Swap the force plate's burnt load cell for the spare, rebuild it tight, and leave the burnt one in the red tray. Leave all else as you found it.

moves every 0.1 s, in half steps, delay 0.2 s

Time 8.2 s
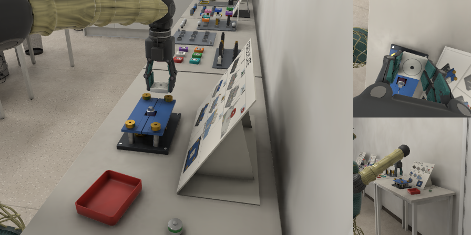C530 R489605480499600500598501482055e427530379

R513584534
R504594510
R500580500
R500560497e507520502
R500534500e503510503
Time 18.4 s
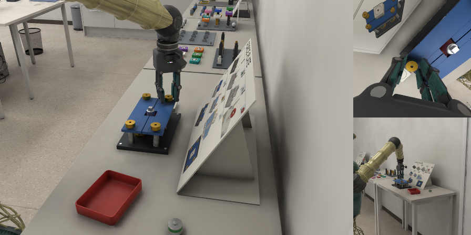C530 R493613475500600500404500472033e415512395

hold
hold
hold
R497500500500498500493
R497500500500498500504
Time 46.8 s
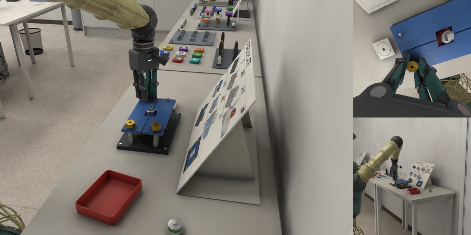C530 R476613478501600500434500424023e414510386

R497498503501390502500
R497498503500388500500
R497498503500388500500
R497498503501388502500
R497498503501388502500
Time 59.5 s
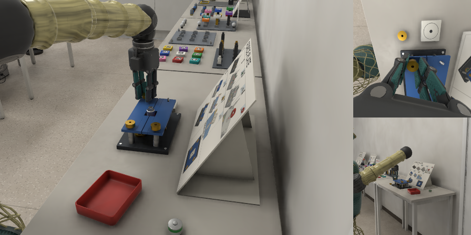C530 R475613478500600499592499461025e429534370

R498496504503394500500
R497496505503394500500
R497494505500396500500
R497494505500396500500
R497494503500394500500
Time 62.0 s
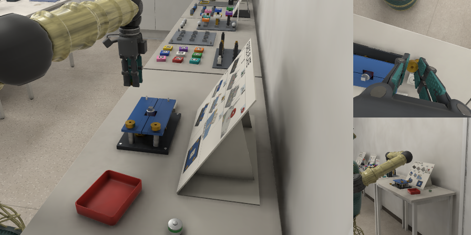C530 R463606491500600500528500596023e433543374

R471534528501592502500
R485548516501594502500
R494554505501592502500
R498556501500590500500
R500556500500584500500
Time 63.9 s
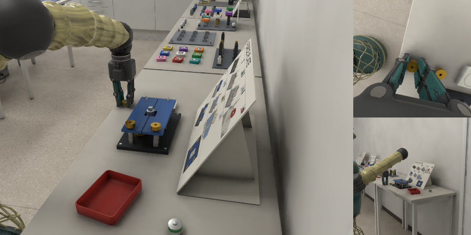C530 R455630499500600500598500482023e430537387

hold
hold
hold
R500482500
R500460500500506500500
R498436501500536500500
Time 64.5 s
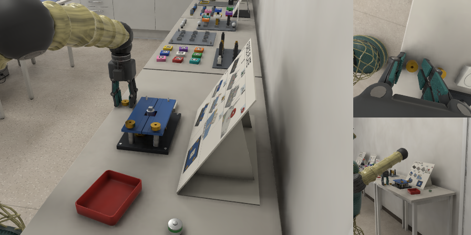C530 R455630499500600500598500482042e430537387

R499422498500568500500
R505414488500584500500
R513418473498592501500
R527448445500594503500
R535480425501594502500
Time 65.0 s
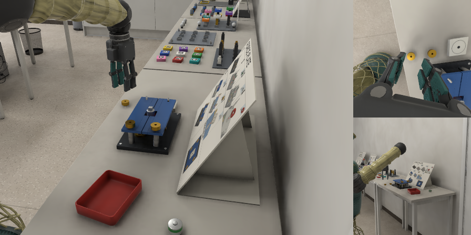C530 R455611497501600500576499436042e424525386

R542496411500594500500e468454451
R541498409500594500500
R538498412500594500500
R540500412498594501500
R543498410498594501500
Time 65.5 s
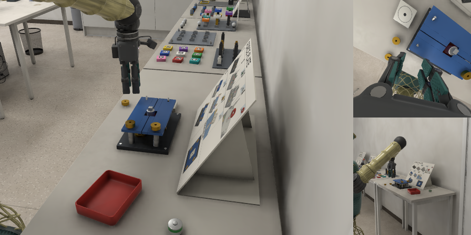C530 R465606476500600500497500400042e416511375

R542498411500594500500
R539498411499594498500
R540500412497592500500
R540500412498592501500
R540502415500592500500e475472495
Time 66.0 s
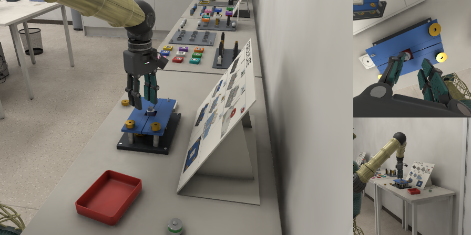C530 R476606451500600500420500441042e408502365

R534514429500582500500e480478507
R523526451499568498500e491490513
R512534474499540498500e502500511
R503530492500512500477
R500518500
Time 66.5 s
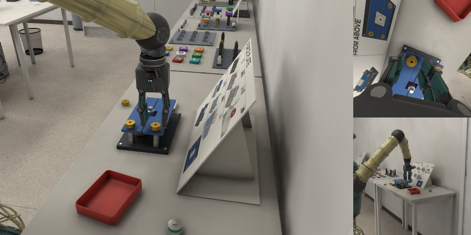C530 R485610432500600500401500511042e403497364

hold
R498502501
hold
R498502501499500498494
hold
hold
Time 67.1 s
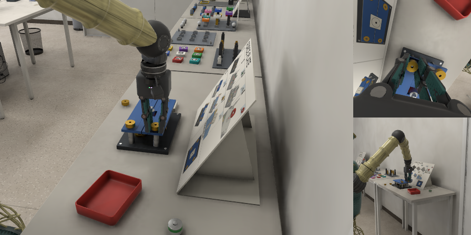C530 R486613432500600501401500513023e404498365

R498502501500452500500
R498502501500406500500
R498502501500390500500
R498502501500390500500
R498500501500388500500
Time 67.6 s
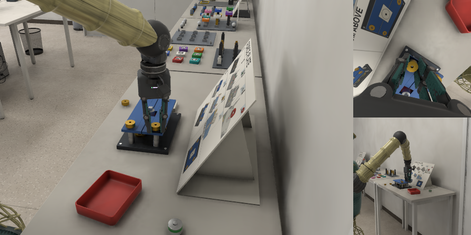C530 R486613432500600500402500479023e406501360

R498500501500388500500
R498500501501388502500e521544460
R498500501500388500500
R498500501500390500500
R498500501500390500500
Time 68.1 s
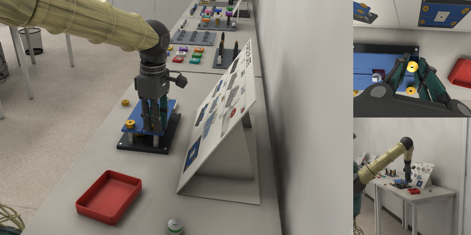C530 R486613432500600500469500405023e412513347

R498500501500388500500
R498500501500388500500
R498500501500392500500
R498500501500394500500
R498500501499394498500
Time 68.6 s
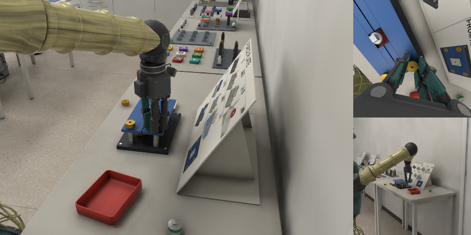C530 R485613432500600500567500425023e417525338

R498500501499394498500
R498500501500394500500
R498500501500394500500
R498500501499394498500
R498500501499394498500
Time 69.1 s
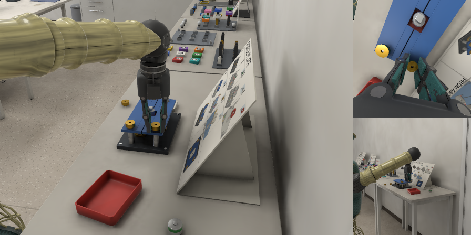C530 R485613432500600500599500516023e420535333

R498500501500394500500
R498500501500396500500
R498500501500396500500
R498500501500394500500
R498498501499394498500
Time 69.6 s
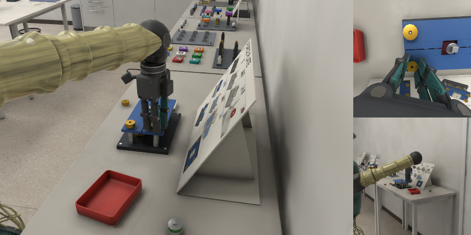C530 R485613432500600500541500591023e422543330

R498498501499396498500
R498498501500414500510
hold
R500500500499512498500
R500500500500562500500
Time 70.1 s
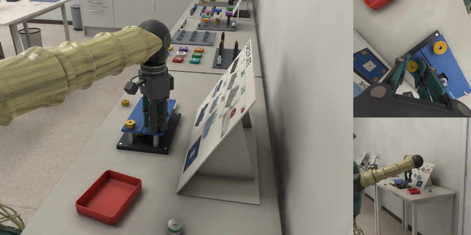C530 R485613432500600501450499587028e424550329

R500500500500592500500
R500500500500602500500
R500498503500604500500
R500498503501604502500
R500498500501604502500
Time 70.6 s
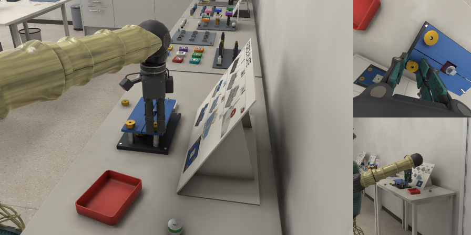C530 R485614432500600500504500600033e423545329

R500500500500604500500
R500500500500604500500
R498498501500604500500
R500498500500604500500
R498500501502602499500
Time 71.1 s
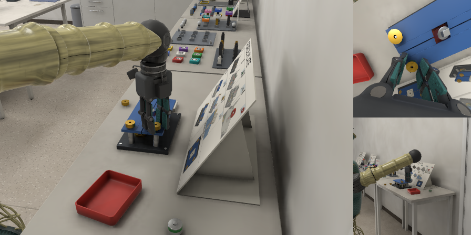C530 R485614432500600500586500552033e421538332

R500500500502602499500
R499498498501604502500
R500498500501604502500
R500500503500604500500
R498498501500606500500
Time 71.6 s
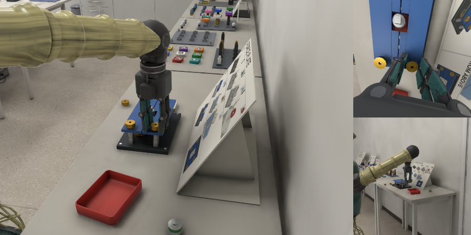C530 R485613432500600500590500457033e418529336

R500498500500608500500
R500498500500610500500
R500500500500610500500
R500500500500608500500
R498500501500608500500
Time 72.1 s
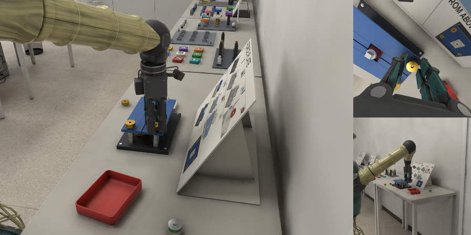C530 R485613432500600500511500401033e414518343

R498500501500608500500
R500498500500608500500
R500498500500608500500
R500498500500580500500
R498498501500536500500
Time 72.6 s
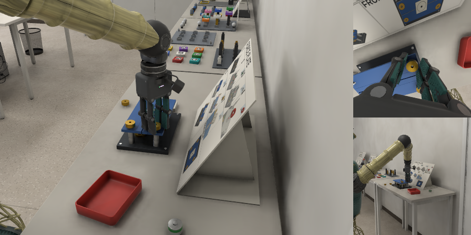C530 R485613432499600500420499440033e409507353

R500500500
R500500500500500500486
R500500500
hold
hold
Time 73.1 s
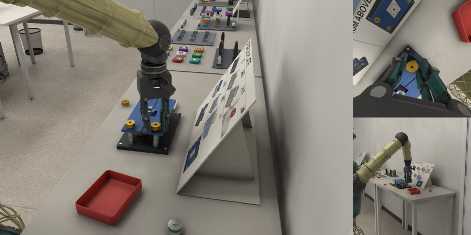C530 R485613432499600500404499473030e407503358

hold
R498500501500500500493
R498500501500500500504
hold
hold
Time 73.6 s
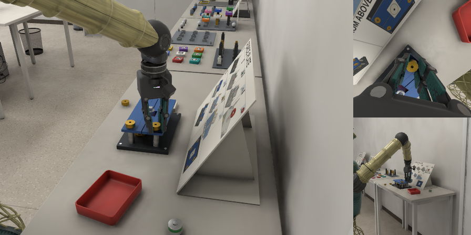C530 R485613432499600500404499472023e407503358

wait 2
R498500501500454500500
R498500501500406500500
R498498501500390500500
R498498501500390500500
R498498501500390500500
R498498501501390502500
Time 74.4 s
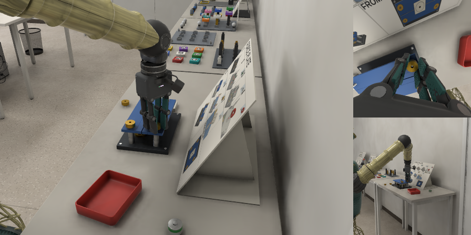C530 R485613432500600499432499426023e410509351

R498498501501388502500
R498498501501390502500
R498498501501390502500
R498498501500390500500
R498498501500392500500
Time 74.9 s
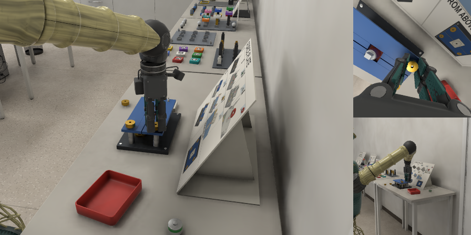C530 R485613432500600499530499405023e416522340

R498498501500394500500
R498498501500396500500
R498498501500396500500
R498498501500396500500
R498498501500396500500
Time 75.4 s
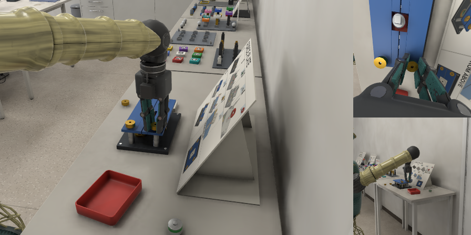C530 R485613432500600500597499476023e419532334

R498498501500396500500
R498498501500396500500
R498498501500396500500
R498498501499394498500
R498498501499394498500
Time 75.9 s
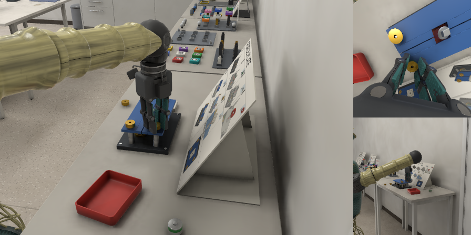C530 R485613432500600500574500568023e422541331

R498498501500396500500
R498498501500396500500
R498498501500396500500
R498498501500414500510
hold
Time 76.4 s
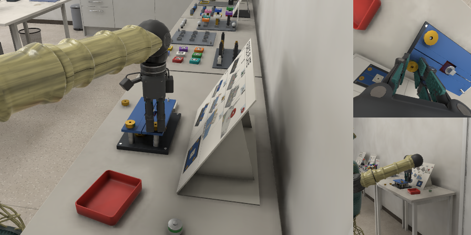C530 R485613432500600500483500599023e424548329

R498498501500512500500
R500500500500562500500
R500500500500592500500
R500498500500602500500
R498498501500604500500
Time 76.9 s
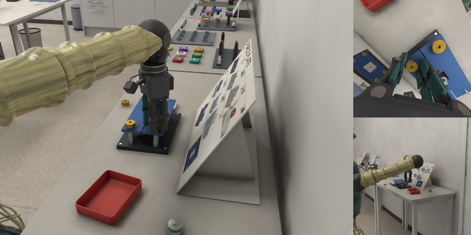C530 R485613432500600500467499594033e424549329

R500500500501604502500
R500500500501604502500
R500498500500604500500
R498500501500602500500
R498498501500602500500
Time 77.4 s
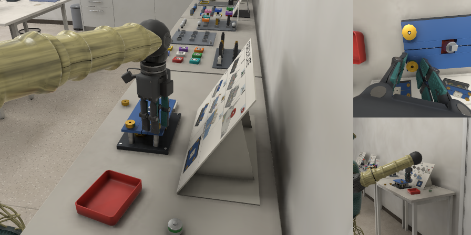C530 R485613432500600500560500580033e422542331

R500500500500604500500
R500498500501604502500
R498498501503604500500
R500498500500604500500
R500500500500604500500
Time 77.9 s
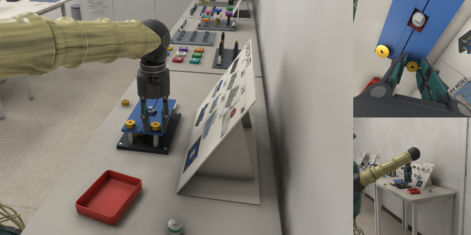C530 R485613432500600500600500494033e419533334

R501500502500604500500
R498500501500606500500
R500498500500608500500
R500498500500608500500
R498500501500608500500
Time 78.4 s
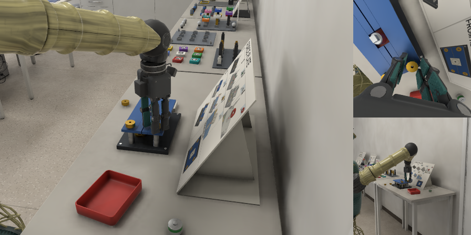C530 R485613432500600500549500413033e416523339

R498498501500610500500
R498498501500610500500
R500498500500608500500
R500500500500608500500
R500500500502608499500
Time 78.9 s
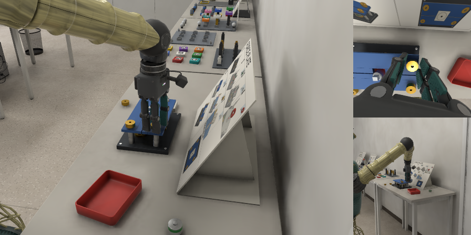C530 R485613432500600499450499413033e412512348

R500498500502580499500
R500498500500536500500
hold
R500500500500500500486
R498498501500498500500
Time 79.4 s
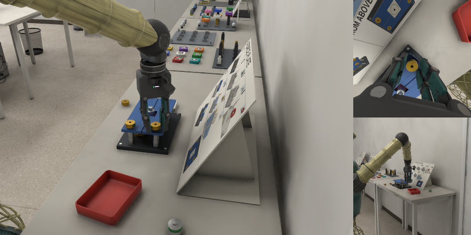C530 R485613432500600500404500474033e407504357

hold
hold
hold
hold
R498498501500454500490
R498498501500408500500
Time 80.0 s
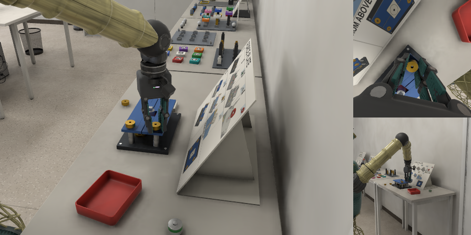C530 R486613432500600500404500473025e407504357

R498498501500390500500
R498498501500388500500
R498498501500390500500
R498498501501390502500
R498498501501390502500
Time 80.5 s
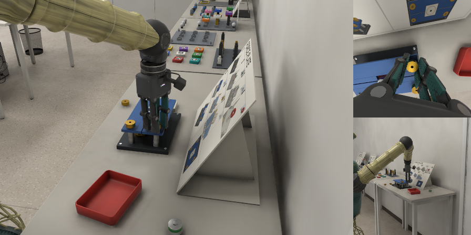C530 R485613432500600499449499414024e412512347

R498498501500390500500
R498498501500392500500
R498498501500396500500
R498498501500396500504
R498498501500396500500
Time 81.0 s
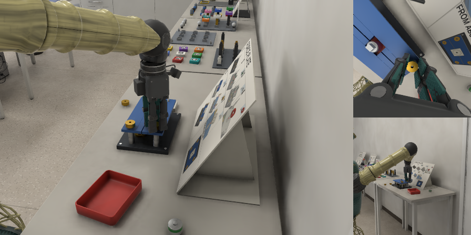C530 R485613432500600499548499412024e417525338

R498498501500396500500
R498498501500396500500
R498498501500394500500
R498498501500394500500
R498498501499396498500
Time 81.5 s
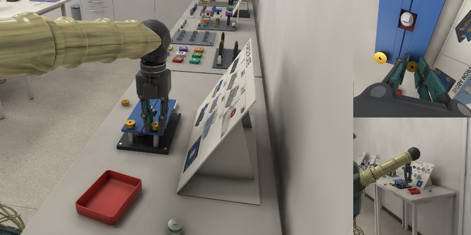C530 R485613432500600500600500492024e420535333

R498498501499396498500
R498498501500396500500
R498498501500396500500
R498498501500396500500
R498498501500394500500
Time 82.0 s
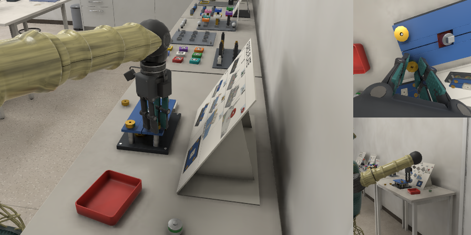C530 R485613432500600500561500579024e422543330

R498498501500394500500
R498498501500396500500
R498498501500412500510
R498498501500454500509
R500500500500506500500
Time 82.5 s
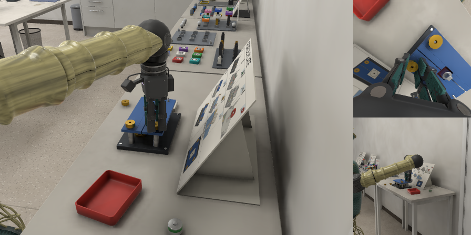C530 R485613432500600500467500594024e424550329

R500502500500558500500
R500500500500592500500
R498498501500604500500
R498500501500604500500
R500500500500604500500
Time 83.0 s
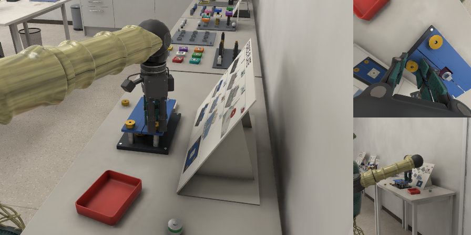C530 R485613432500600500485500599033e424548329

R500498500501604502500
R500498500501604502500
R500500500500604500500
R498498501500604500500
R498498501500604500500e492476509
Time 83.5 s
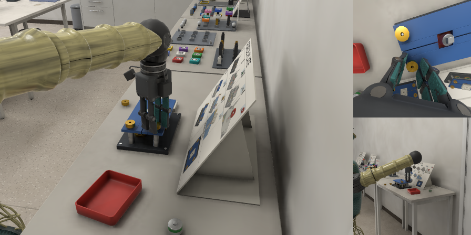C530 R485613432500600500574500567033e422540331

R500498500500604500500
R500500500500604500500
R501500502502604499500
R498498501502604499500
R500498500501604502500
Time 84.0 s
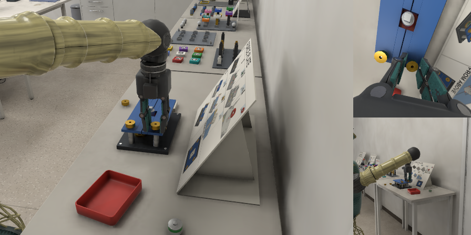C530 R485613432500600500597500474033e419533334

R500500500501604502500
R498500501500606500500
R498498501500608500500
R500498500500608500500
R500500500500610500500
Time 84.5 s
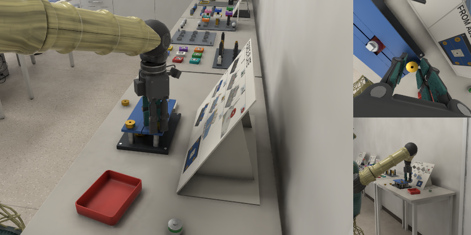C530 R485613432500600500531500405033e416523340

R500500500500610500500
R498498501500610500500
R500498500500586500486
hold
R500500500500482500500
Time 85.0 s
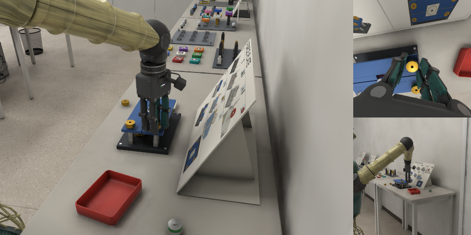C530 R485613432500600500433500426033e411511348

R498500501500430500500
R500500500500400500500
R500498500500388500494e518540466
R500498500500388500500
R498498501500390500500
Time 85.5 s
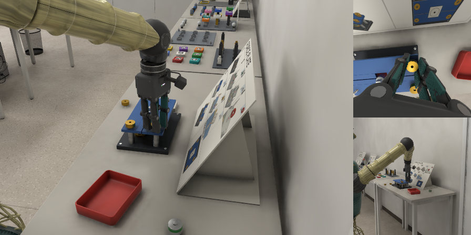C530 R485613432500600499455499411023e413515346

R498498501500390500500
R498498501500392500500
R498498501500396500500
R498498501500396500500
R498498501500396500500
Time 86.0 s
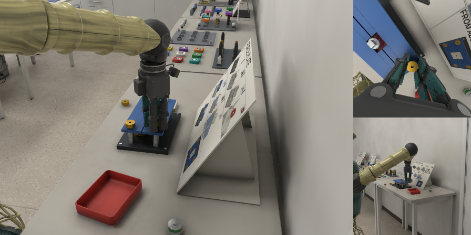C530 R485613432500600500555500416023e417526338

R498498501500396500500
R498498501500394500500
R498498501500394500500
R498496501500396500500
R498496501500396500500
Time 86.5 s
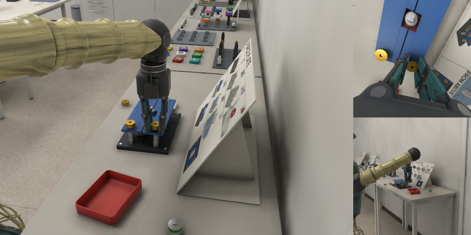C530 R485613432500600500600500500023e420535333

R498496501502396499500
R498496501502396499500
R498496501499396498500
R498496501499396498500
R498496501500396500500
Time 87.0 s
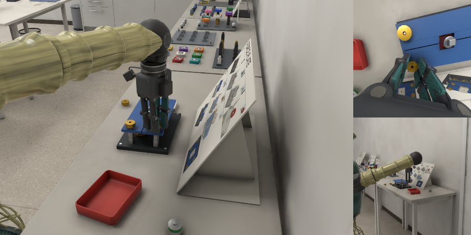C530 R486613432500600500554500584023e422544330

R498496501500394500500
R500500500500396500500
R500502500500424500500
R500500500500466500500
hold
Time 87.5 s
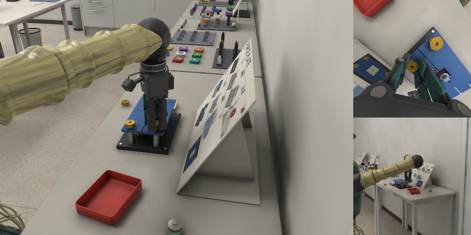C530 R485612432500600500459499591023e424550329

hold
R500498500
R500484500
R499472498500506500500
R497470484500542500500
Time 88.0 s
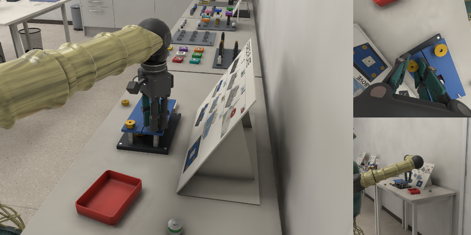C530 R485612432499600500446499584023e424551328

R495478467500580500500
R493488456500598500500
R492496454500600500500
R492506454501600502500e477488467
R493512458501600502500e479492470
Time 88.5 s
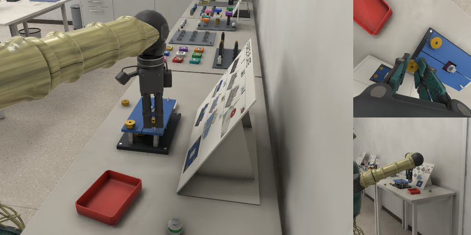C530 R484607424500600500504500600023e420545324

R495526467501600502500
R496538480498600501500
R498544491498600501500
R499546498500600500500
R500548500502600499500
